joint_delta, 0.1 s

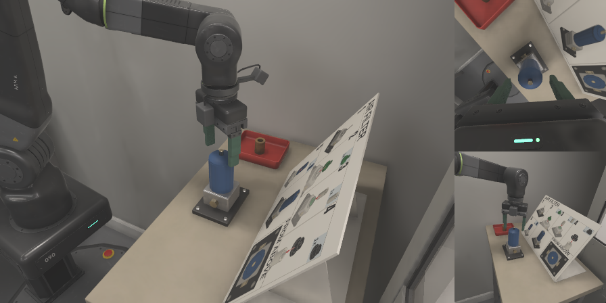R joints -33 25 76 0 79 145, 499 207 1037, 1 0 -100, 93 -38 1, 77. Torso joints 384. Camera 815 -247 1443, -44 67 -60, 83 55 0

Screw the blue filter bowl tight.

R490425529487481412515
